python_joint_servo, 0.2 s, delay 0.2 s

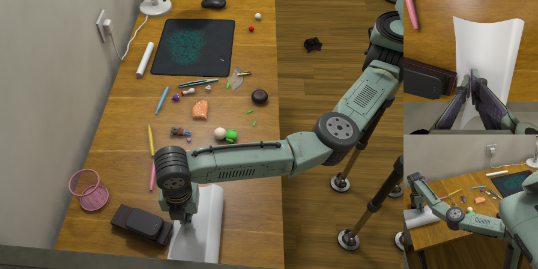R joints -63 93 80 47 -85 -99 -74, 752 436 57, 0 0 -100, -100 0 0, 1. Torso joints 543. Camera 615 789 888, 12 -60 -79, -99 -11 -7
arm.servo_j([-1.099, 1.625, 1.397, 0.822, -1.491, -1.736, -1.295])
arm.gripper.move(0.001)
torso.move(0.543)

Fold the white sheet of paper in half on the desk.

arm.servo_j([-1.078, 1.588, 1.403, 0.798, -1.465, -1.701, -1.261])
arm.gripper.move(0.016)
